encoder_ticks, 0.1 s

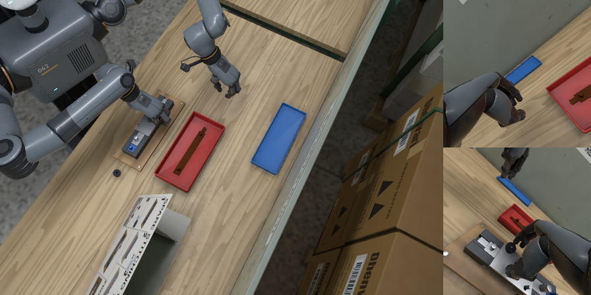R joints 96 37 -73 113 -115 79 -102, 407 116 66, 0 -1 -100, 93 37 0, 49, tips 17 13 123, 26 77 124, 6 80 124, -13 41 66. L joints 53 105 -41 114 -99 68 -130, 520 332 125, 0 0 -100, -95 -31 0, 17, tips 17 -30 124, 25 -63 124, 6 -64 125, -13 -40 67. Torso joints 484. Base. Camera 932 -126 1140, -25 28 -93, 69 72 3
3136,2471,1216,3338,738,2945,887,49,17,13,123,26,77,124,6,80,124,-13,41,66,2648,3241,1580,3343,923,2824,571,17,17,-30,124,25,-63,124,6,-64,125,-13,-40,67,484,0,0,2048

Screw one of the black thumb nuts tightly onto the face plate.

3122,2474,1218,3326,747,2876,782,50,17,13,123,26,80,124,6,80,124,-13,41,66,2646,3244,1580,3343,925,2821,569,17,17,-30,124,25,-64,125,6,-63,125,-13,-40,67,484,0,0,2048
